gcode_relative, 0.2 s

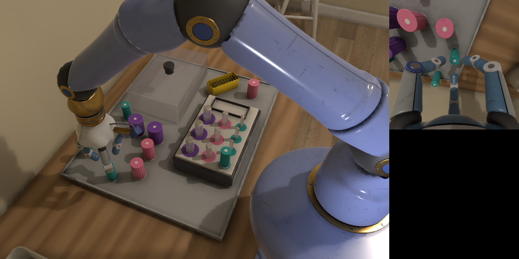R 577 140 107, 0 0 -100, 13 99 0, 38, tips 0 -27 147, 23 13 146, -23 14 147. Base. Camera 144 424 780, 34 -54 -77, -85 -52 -1

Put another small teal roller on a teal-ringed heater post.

G91 G1 X1.4 Y0.8 Z-5.5 A0.0 B0.0 C0.0 S38.0
